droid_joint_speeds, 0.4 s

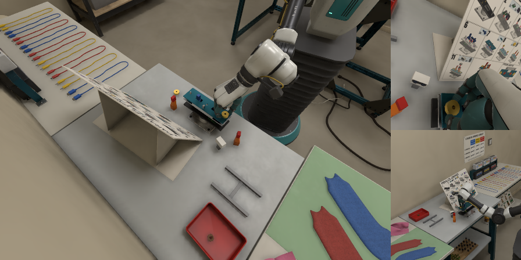R joints 60 -4 69 -27 -97 39, 661 -258 112, -5 5 -100, 70 -71 -7, 11, tips 14 30 124, 16 68 124, 6 44 74, -10 40 65, -21 39 59. Torso joints 249. Base. Camera 1043 -207 630, -46 -20 -87, -43 90 2

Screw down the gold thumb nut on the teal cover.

[0.23, -0.06, -0.55, -0.29, -0.17, 0.84, 1.00, 0.000, -0.021, 0.005, -0.001, 0.010, 0.004, 0.000, 0.000, 0.003, 0.000, 0.000, 0.003, 0.002, 0.000, 0.001, 0.000, 0.000, 0.000, 0.000]
